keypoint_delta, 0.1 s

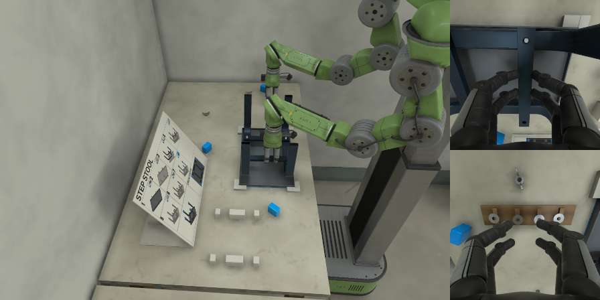R 190 953 1296, 0 100 0, -5 0 -100, 38, tips 19 -27 147, 18 27 147, -18 27 147, -18 -27 146. L 149 951 896, 0 100 -1, -8 -1 -100, 18, tips 18 17 146, 18 -17 145, -18 -17 145, -18 17 146. Base. Camera 1874, -3 71 70, 100 4 0

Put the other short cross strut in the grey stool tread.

R499500500501501505500501496t500500500i500500500r500499500 L498507500501501514499501485t500480490i500529486m500528486r500471485 B500500500
